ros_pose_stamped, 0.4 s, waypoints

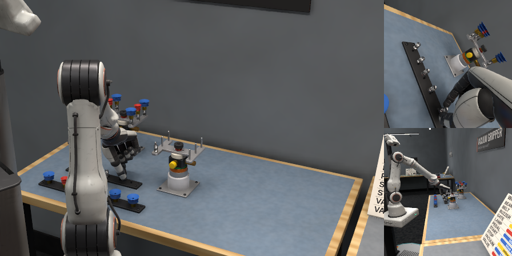R 424 409 34, 20 -16 -97, 62 79 0, 2, tips 21 49 177, 23 83 178, 9 62 106, -14 57 94, -30 56 85. Camera -455 -955 917, 60 69 -41, 76 -65 1
pose: {position: {x: 0.4242, y: 0.4089, z: 0.0342}, orientation: {x: 0.323, y: 0.937, z: -0.044, w: 0.123}}
gripper: {position: 0.0023}
thumb: {thumb_x: 0.0214, thumb_y: 0.0490, thumb_z: 0.1766}
index: {index_x: 0.0227, index_y: 0.0832, index_z: 0.1781}
middle: {middle_x: 0.0086, middle_y: 0.0620, middle_z: 0.1056}
ring: {ring_x: -0.0139, ring_y: 0.0573, ring_z: 0.0940}
little: {little_x: -0.0303, little_y: 0.0557, little_z: 0.0849}

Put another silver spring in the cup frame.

pose: {position: {x: 0.4243, y: 0.4089, z: 0.0341}, orientation: {x: 0.323, y: 0.937, z: -0.044, w: 0.123}}
gripper: {position: 0.0000}
thumb: {thumb_x: 0.0214, thumb_y: 0.0516, thumb_z: 0.1761}
index: {index_x: 0.0227, index_y: 0.0813, index_z: 0.1776}
middle: {middle_x: 0.0086, middle_y: 0.0620, middle_z: 0.1042}
ring: {ring_x: -0.0139, ring_y: 0.0573, ring_z: 0.0926}
little: {little_x: -0.0302, little_y: 0.0558, little_z: 0.0835}
